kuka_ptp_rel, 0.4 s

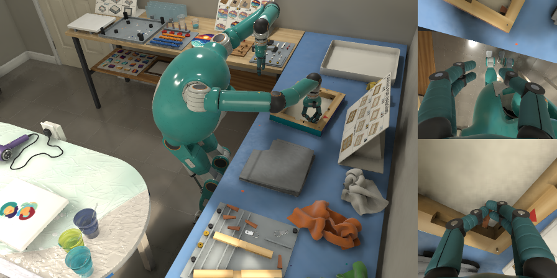R joints 109 19 -80 59 -94 82 -132, 572 61 825, 7 -2 -100, 96 27 6, 0, tips 0 -5 145, 12 6 146, -12 11 148. L joints 122 71 -57 136 -56 97 7, 293 138 1052, 0 1 -100, -1 -100 -1, 40, tips 0 29 146, 12 -28 147, -12 -28 147. Torso joints 413. Base. Camera 470 -1453 2027, -21 71 -67, 97 23 -7

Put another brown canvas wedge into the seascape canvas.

R: PTP_REL {A1 -0.34, A2 1.07, A3 0.49, A4 1.23, A5 0.30, A6 -0.49, A7 0.06}
L: GRIP(40.4)
